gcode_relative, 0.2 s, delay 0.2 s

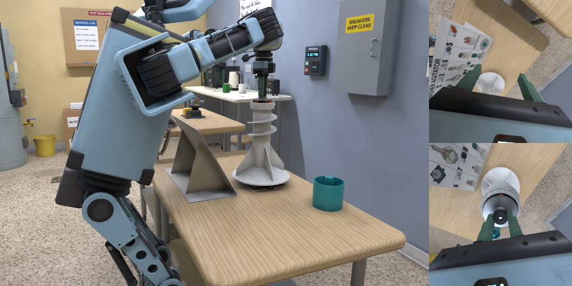R 510 44 377, 0 0 -100, 73 68 0, 28. L 421 353 400, 0 0 -100, 95 31 0, 80. Base. Camera -125 -1123 494, 34 91 -24, 94 -35 -1

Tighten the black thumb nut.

T1 G91 G1 X0.0 Y0.0 Z0.0 A0.0 B0.0 C0.0 S42.1
